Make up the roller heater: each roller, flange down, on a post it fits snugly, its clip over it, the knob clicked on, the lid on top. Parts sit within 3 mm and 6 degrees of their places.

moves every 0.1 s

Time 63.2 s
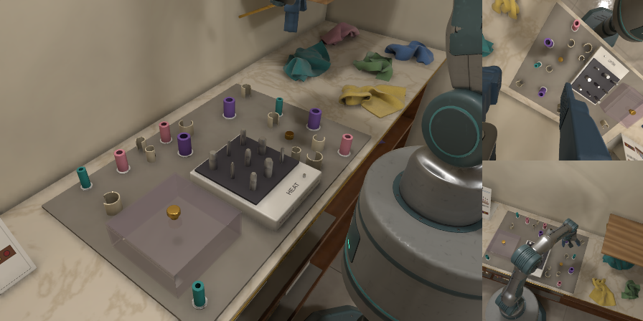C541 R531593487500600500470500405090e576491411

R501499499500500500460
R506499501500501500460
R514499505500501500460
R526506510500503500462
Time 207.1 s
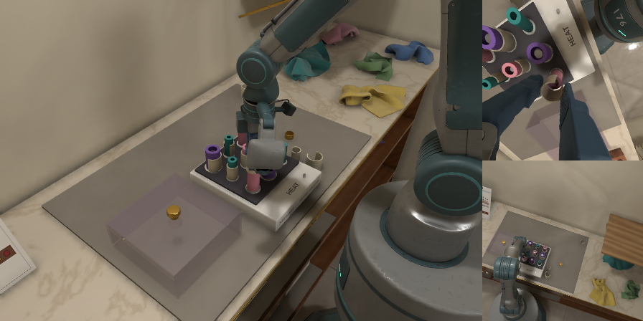C541 R509645415499600500513500401035e571513388

R501506500
hold
R501501500
hold
hold
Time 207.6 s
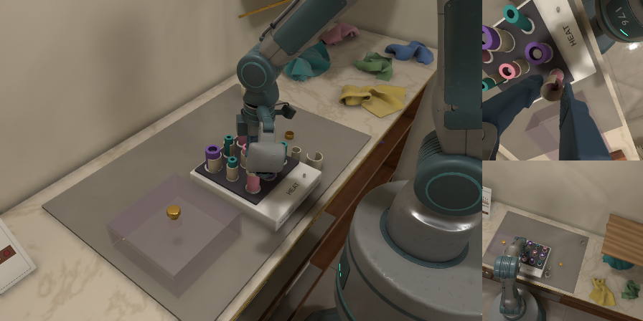C541 R509647415499600500513500401035e570513389

R501508499
R501518499
R500526500
R500525500
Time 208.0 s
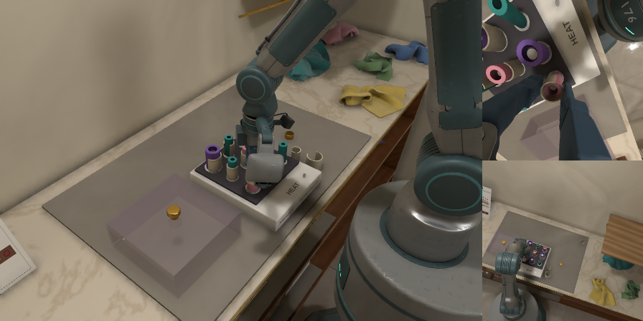C541 R509655415500600500513500401035e565515391

R501520499
R501514499
hold
R501501500
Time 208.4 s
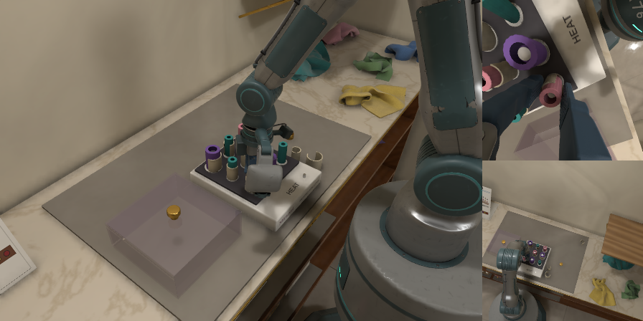C541 R509660415499600500513500401035e559517393

hold
hold
R501499499500500500515
R501499499500500500513
hold
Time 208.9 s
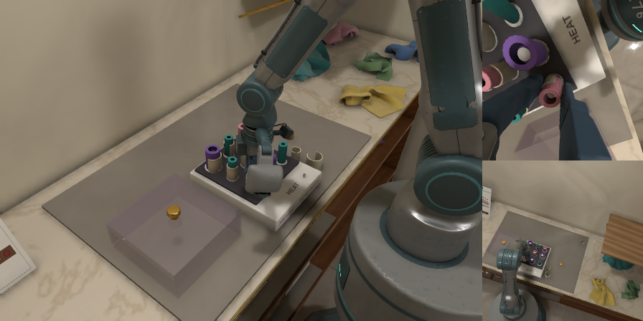C541 R509660415499600500513500401043e560517393

hold
R501498499
R501490498
R501481498
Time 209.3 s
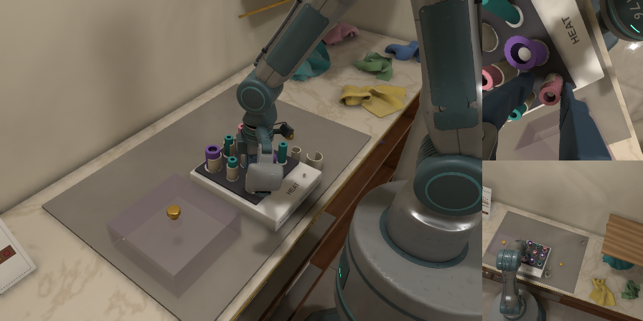C541 R509658414499600500513500401048e561517392

R501472499
R501470504
R500472518500502500500
R498478534500503500500
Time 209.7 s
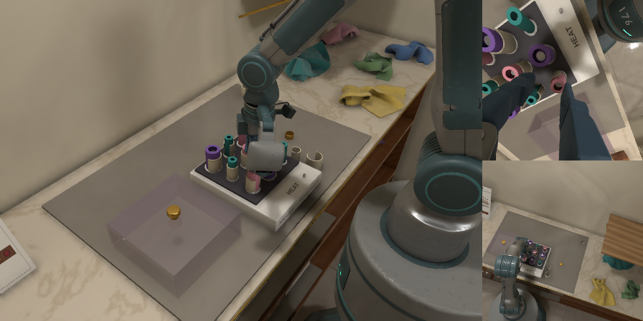C541 R509647419499600500512500401048e569514390

R498485547500505500500
R498490554500505499500
R498493557500506499500
R498495558501506500500
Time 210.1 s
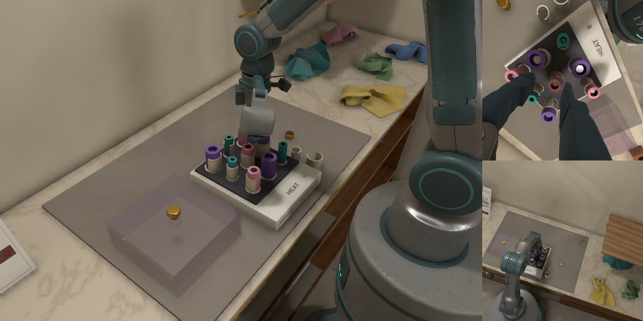C541 R508643441499600499504499400048e567516397

R498497558501507500500
R498498558501507500500
R497500558501507499500
R497501557502507500500
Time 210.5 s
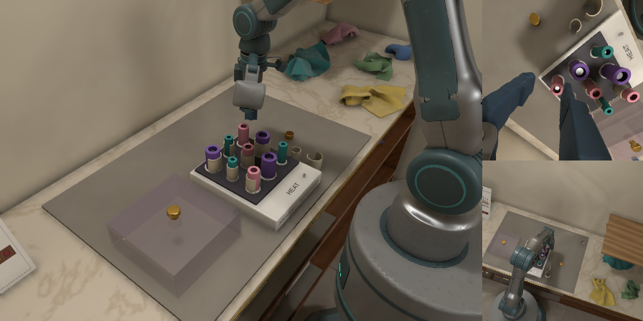C541 R507643465499600498494498400048e562521410

R497502557502507500500
R498502557501508500500
R498503557501508500500
R497504557502507500500
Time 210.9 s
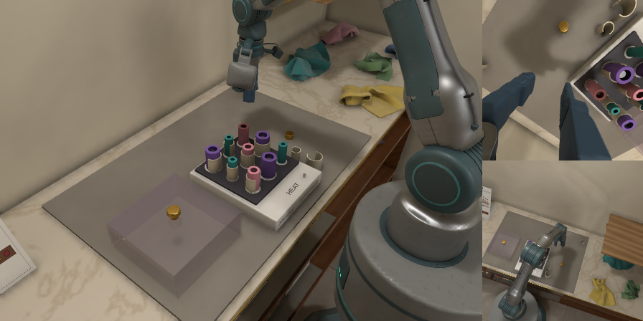C541 R506644489499600499484499401048e558529424

R497505556502507500500
R497506556501507500500
R498508556501507500500
R497509556501507500500
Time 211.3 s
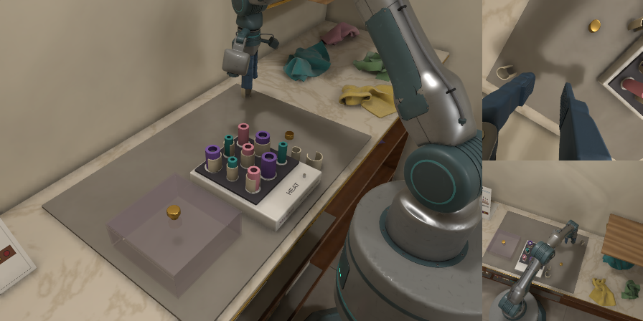C541 R505647512500600499474499403048e554541438

R497511555501507500500
R497513555501506500500
R497517554502506500500
R498520551502506500500
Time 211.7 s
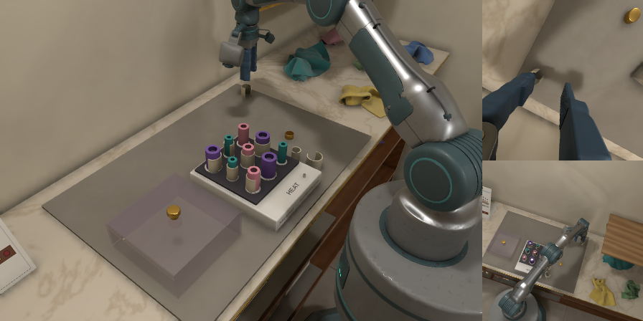C541 R504653535500600499465499406048e551561454

R498524540501505500500
R499527529501504500500
R499523515
R499516504
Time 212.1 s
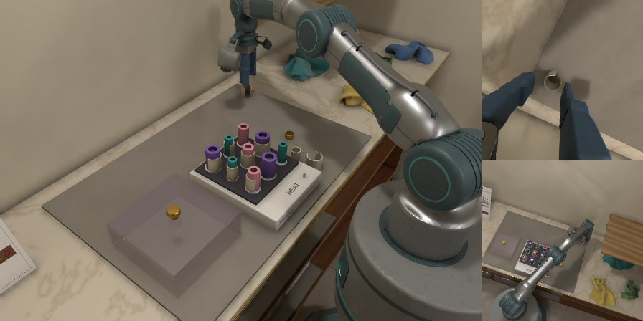C541 R503664546500600499461499408048e549584463

R499506499
hold
hold
R501499498
R501500498
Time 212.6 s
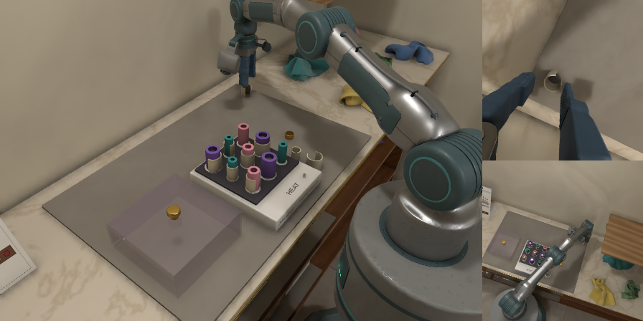C541 R503665546500600500461500408048e549584463

R501504498
R501511498
R501516499
R501517499
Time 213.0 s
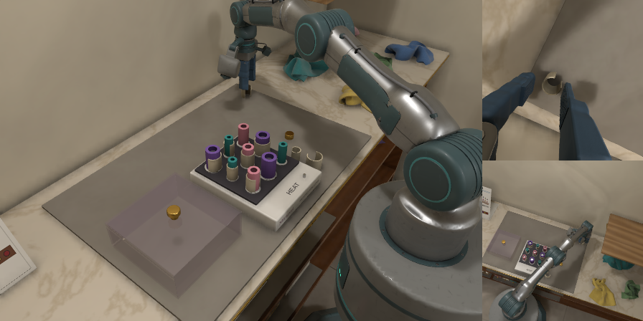C541 R503669546500600500461500408048e548586464

R501513499
R501509498
R501504499
hold
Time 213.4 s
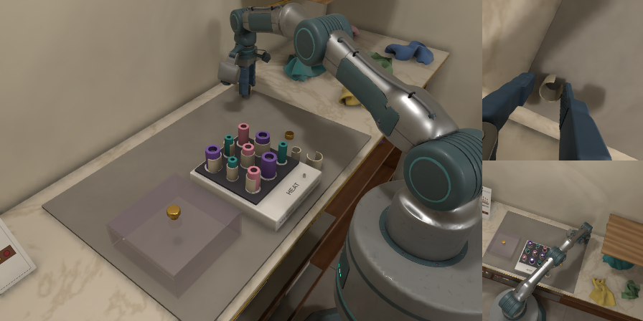C541 R503674546500600500461500408048e548589464

hold
hold
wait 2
R501497497
hold
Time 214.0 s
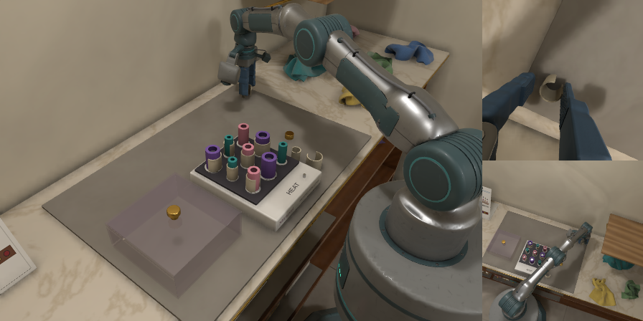C541 R503674546500600500461500408048e548589464

hold
hold
R501499498500500500460
R501499498500500500460
R502498498500500501460
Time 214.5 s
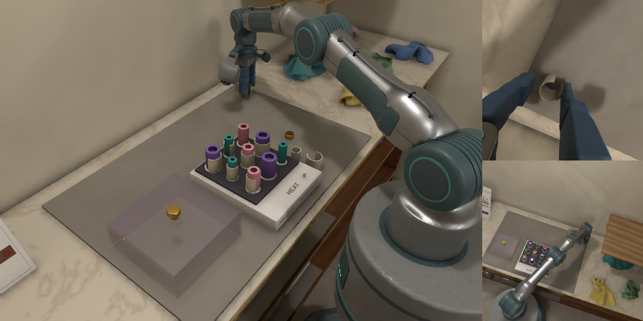C541 R503674546500600500461500408048e548588464

hold
R501498498500500500465
hold
R501497498
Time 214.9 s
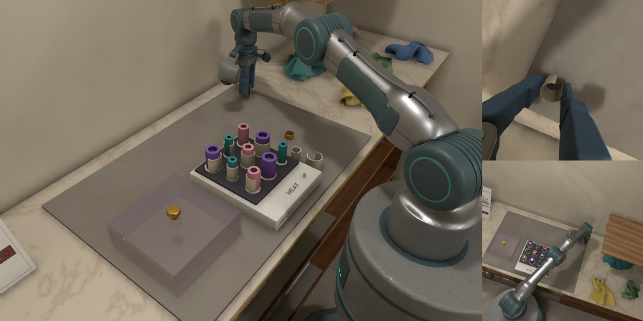C541 R503674546500600500461500408035e548589464

R501489495
R501479490
R500470475
R500465460
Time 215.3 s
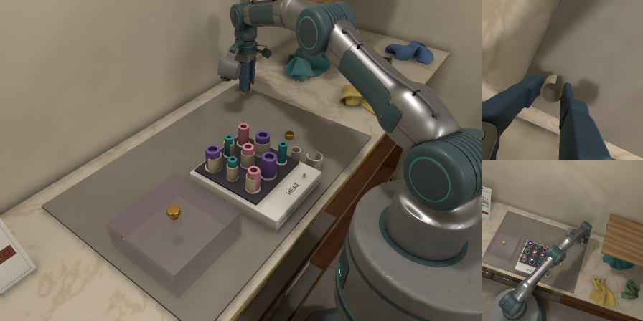C541 R503668542500600500461500408035e549578461

R500465449
R501468446
R500472445
R500474444
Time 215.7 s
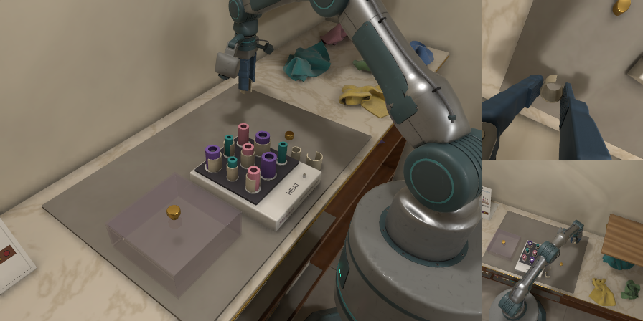C541 R503655521500600501461501408035e551552447

R499476443499499500500
R500476442
R500477442
R499479442
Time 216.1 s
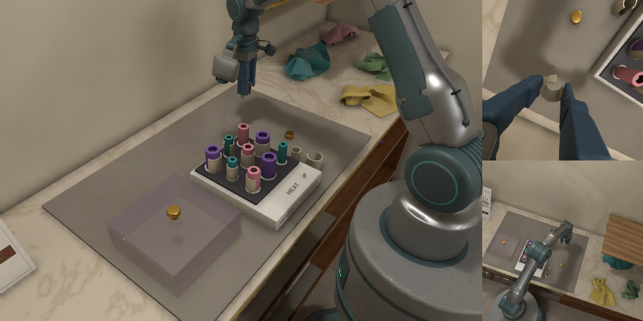C541 R502646498499600501462501408035e554535431

R499481442
R499482442
R499483442
R499486444
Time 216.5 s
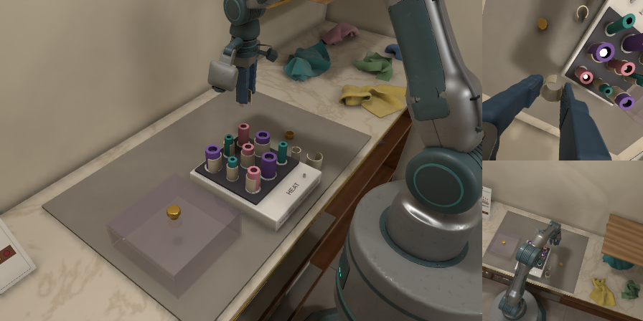C541 R501639475500600501462501408035e559524415

R499493453
R500500465499499500500
R499507481
R500510492
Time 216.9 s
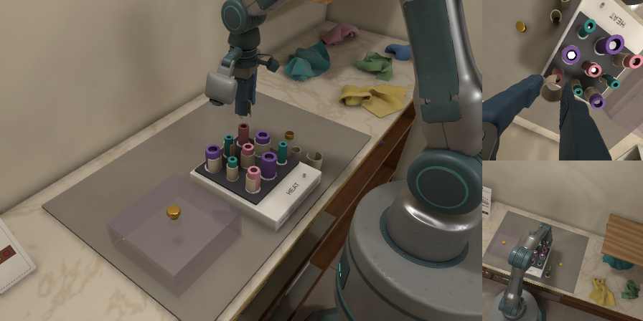C541 R501638460500600501463500407035e561520408

R500508498
hold
hold
R501498499
hold
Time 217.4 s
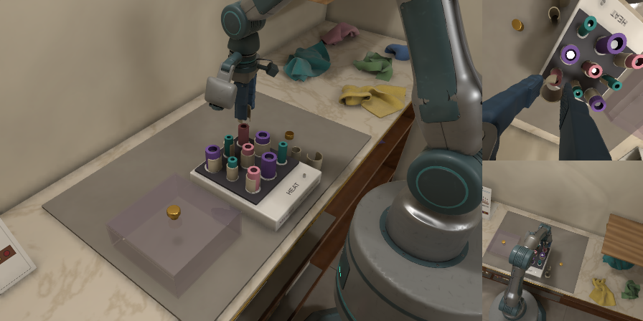C541 R501641460500600500463500407035e560521408

hold
hold
R500499500
hold
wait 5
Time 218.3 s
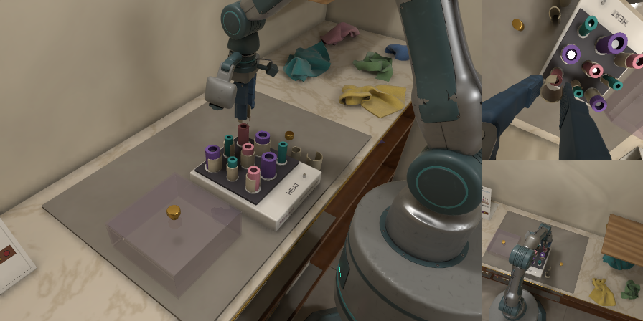C541 R501641460500600500463500407035e560521409

R501505498500500501500
R501510498
R501512498500500501500
R500509499
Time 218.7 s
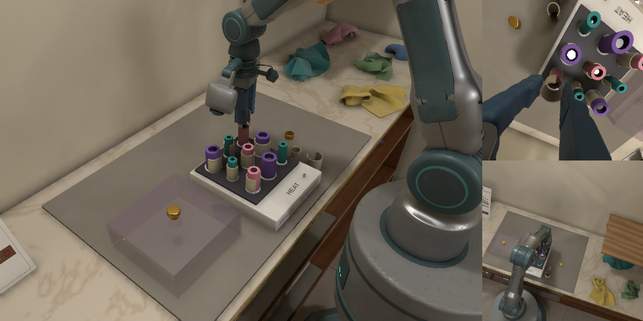C541 R501645460499600500463499407035e559522410

R501507499
R501505499
R501503499
hold
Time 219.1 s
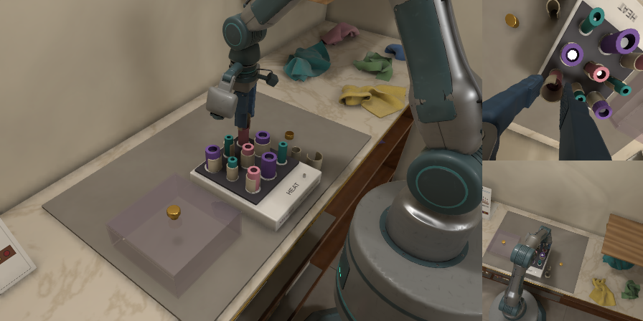C541 R501647460498600500463499407035e558523411

hold
hold
R501508499
R500518499
R500525499
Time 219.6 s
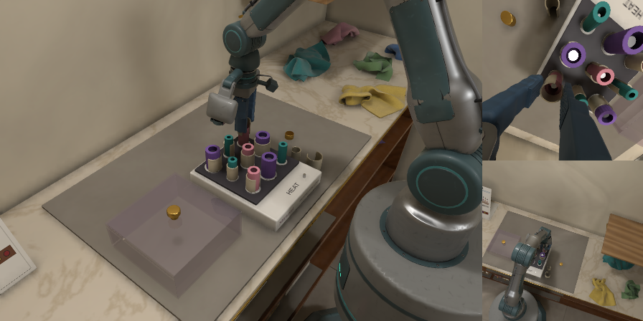C541 R501652460499600500463499407035e556524412

R500525499
R501520499
R501514499
R501506498
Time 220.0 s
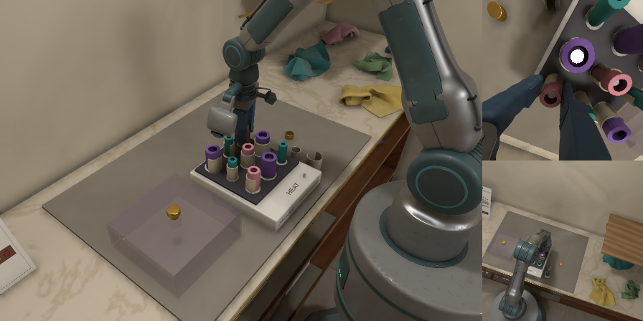C541 R501660460498600500463499407035e552527416

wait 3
R501499499500500500521
hold
R500499498
hold
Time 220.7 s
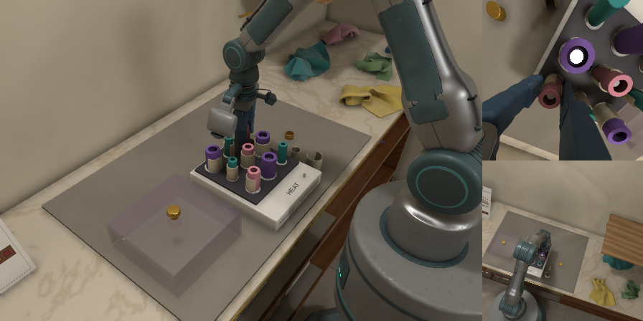C541 R501661460499600500463499407035e552528416

hold
hold
hold
hold
R501497499
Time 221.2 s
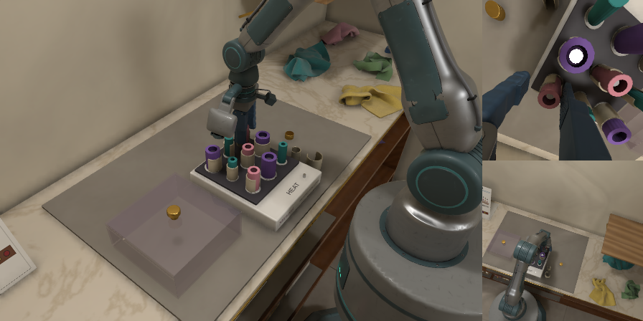C541 R501661460499600500463499407056e552528416

R501489499
R501479498
R501472498
R505470497500501500500
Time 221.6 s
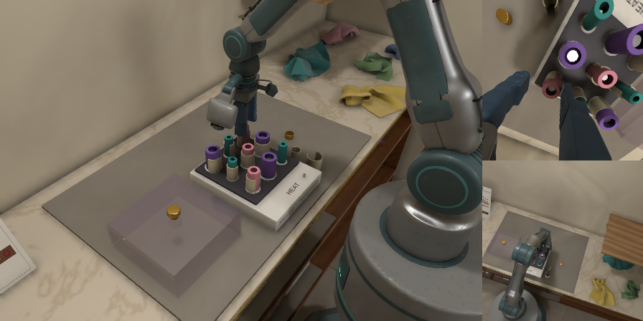C541 R501652459498600500463500407056e555525413

R519474495500503500500
R537480492500505500500
R551489489500507500500
R557495488500508499500
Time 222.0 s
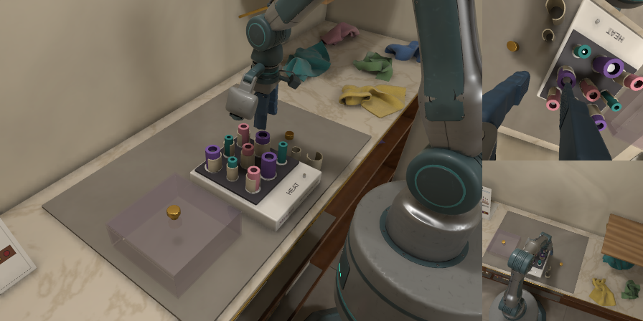C541 R516646456498600500455499410056e566518406

R558502488500508499500
R558508488500508499500
R556517488500509498500
R552525489500509498500
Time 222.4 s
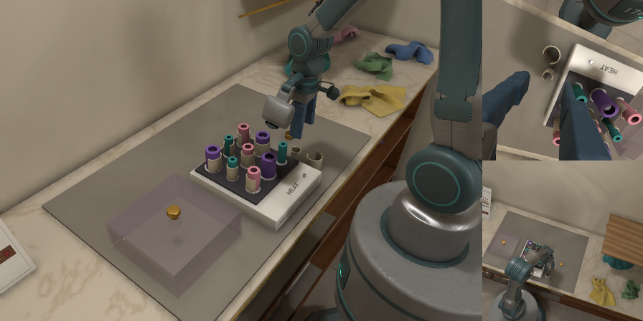C541 R539651451499600500445500416056e577514401

R539532492500507498500
R526535494500505499500
R512528497500503499500
R505518498
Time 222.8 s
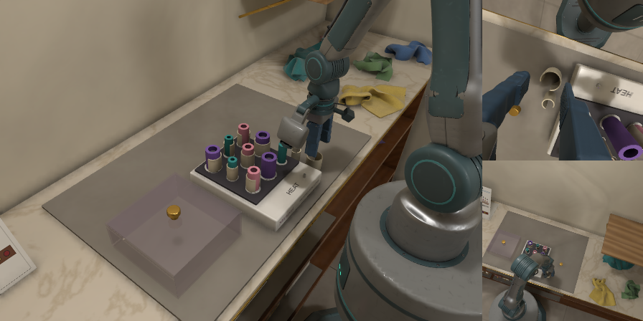C541 R548663450500600500440500420056e575516408

R501508499
hold
hold
hold
R501505499
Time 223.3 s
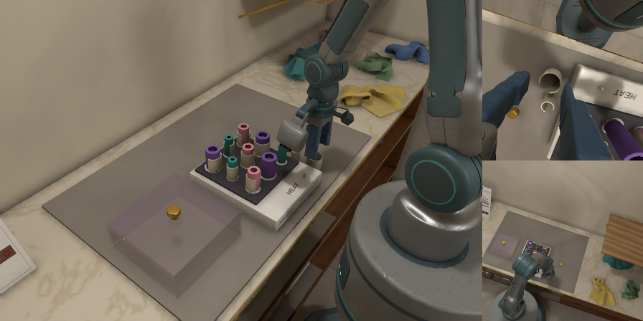C541 R548665450500600500440500420056e574517410

R501512499
R501517499
R501517500
R501514500
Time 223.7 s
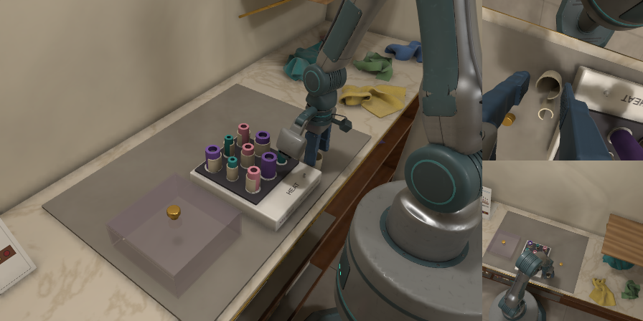C541 R548671450500600500440500420056e571520416

R501509499
R501504499
hold
hold
